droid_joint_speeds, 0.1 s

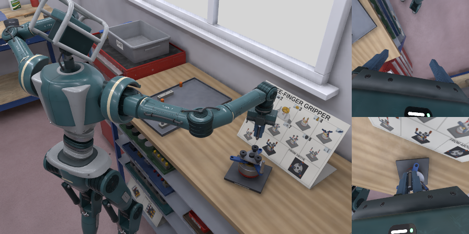R joints 74 95 -69 67 -90 95 -33, 300 -695 169, 0 1 -100, 8 -100 -1, 11. L joints 118 64 -88 124 -64 105 -91, 330 248 297, 0 0 -100, -42 91 0, 110. Torso joints 468. Base. Camera -762 -862 1023, 71 37 -60, 45 -89 -1

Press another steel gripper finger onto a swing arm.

[-0.17, -0.04, -0.18, -0.17, 0.16, -0.31, -0.12, 1.00, 0.00, 0.01, 0.00, 0.01, 0.00, 0.00, 0.00, 0.00, 0.000, 0.000, 0.000, 0.00]
